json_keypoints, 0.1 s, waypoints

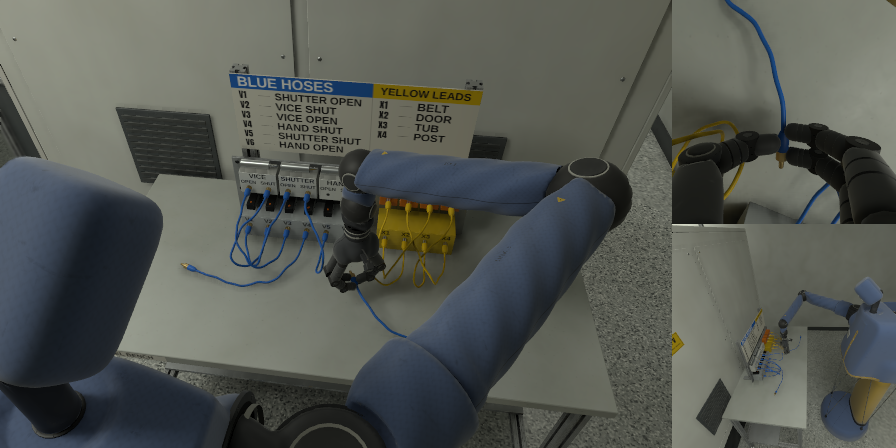R 701 -204 61, 0 1 -100, -43 90 1, 5, tips 0 -16 159, 15 10 161, -15 13 159. Base. Camera -105 -270 1073, 70 10 -71, 14 -99 0
{"arm": {"points": [701.4, -204.8, 181.4, 706.2, -215.1, 61.3, 695.6, -192.7, 61.5], "thumb": [0.0, -15.8, 158.6], "index": [15.2, 9.9, 160.9], "middle": [-15.2, 13.3, 159.4]}, "base": [0.0, 0.0, 0.000]}

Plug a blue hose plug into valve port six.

{"arm": {"points": [757.1, -187.3, 178.4, 758.6, -182.4, 58.1, 755.3, -162.9, 60.5], "thumb": [0.0, 3.0, 146.3], "index": [15.2, -7.0, 150.5], "middle": [-15.2, -1.7, 151.3]}, "base": [0.3, 0.0, 0.001]}
